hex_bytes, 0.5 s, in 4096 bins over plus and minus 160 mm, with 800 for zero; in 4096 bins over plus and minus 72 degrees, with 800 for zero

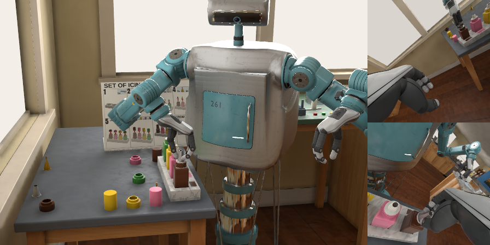R -6 449 1251, 0 100 0, 98 0 -18, 11, tips 15 34 124, 22 61 125, 4 58 125. L 392 390 1088, 0 100 0, 87 0 50, 31, tips 15 -24 124, 21 -70 125, 4 -70 125. Base. Camera 588, 0 26 96, 100 -1 0

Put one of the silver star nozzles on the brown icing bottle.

80080080080A80481DDB07F175182D80E8828287F783280E800800800800800800ACE800800800800800800800800800800800800
